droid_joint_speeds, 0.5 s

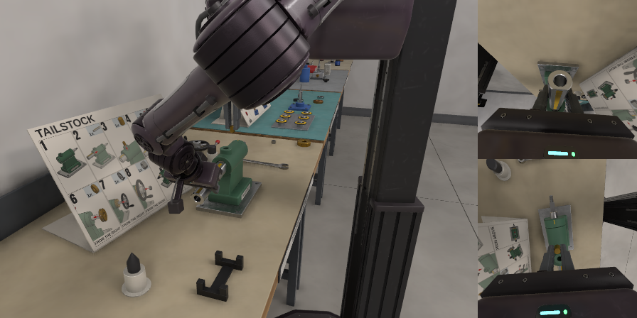R joints 96 30 -118 131 -67 -12 115, 291 -99 215, -1 0 -100, -95 31 1, 12. L joints 49 53 -90 99 -41 15 20, 338 73 111, -19 -70 -69, 96 -27 1, 31. Torso joints 930. Base. Camera 212 817 494, 6 -92 -38, -100 -7 0

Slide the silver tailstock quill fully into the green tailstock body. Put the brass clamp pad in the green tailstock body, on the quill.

[0.00, 0.00, 0.00, 0.01, 0.00, 0.00, 0.01, 1.00, 0.06, -0.02, 0.01, 0.14, -0.08, -0.24, 0.13, 1.00, 0.000, 0.000, 0.000, 0.000]
